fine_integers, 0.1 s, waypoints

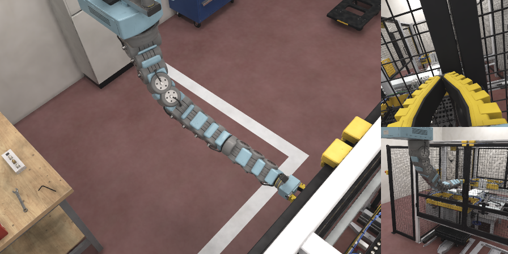R 976 57 1298, 100 4 -1, 4 -100 0, 0. Base. Camera 1190 -624 2640, -49 37 -79, 69 72 -9
97589,5742,129827,-22090,-428,-21969,0,0,0,0

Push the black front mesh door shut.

95987,5720,130147,-22044,-470,-21981,43,-1,7,4
